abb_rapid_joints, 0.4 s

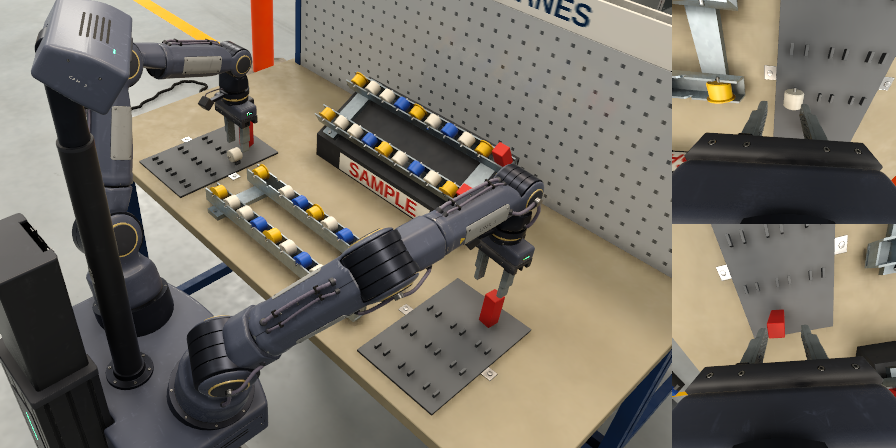R joints 25 35 27 56 -35 91 3, 551 -388 110, -1 0 -100, 10 100 0, 48. L joints 4 22 -8 83 -17 72 -5, 483 344 76, 0 -1 -100, -1 100 -1, 46. Torso joints 430. Base. Camera -319 -851 1025, 53 55 -65, 74 -67 4
T_ROB_R: MoveAbsJ [24.7,35.4,26.8,56.2,-34.9,90.7,2.6], vmax, fine, tool0;
T_ROB_R: g_MoveTo 48.4;
T_ROB_L: MoveAbsJ [3.7,21.6,-7.5,83.1,-17.4,72.3,-5.2], vmax, fine, tool0;
T_ROB_L: g_MoveTo 46.4;
Set_torso [430.4];
Set_base [0.0,0.0,0.0];

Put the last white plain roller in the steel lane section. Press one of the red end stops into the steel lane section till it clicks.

T_ROB_R: MoveAbsJ [25.4,36.4,26.2,54.3,-35.2,90.4,1.2], vmax, fine, tool0;
T_ROB_L: MoveAbsJ [5.6,22.4,-8.1,83.2,-17.3,70.5,-7.2], vmax, fine, tool0;
Set_base [0.0,0.1,0.0];
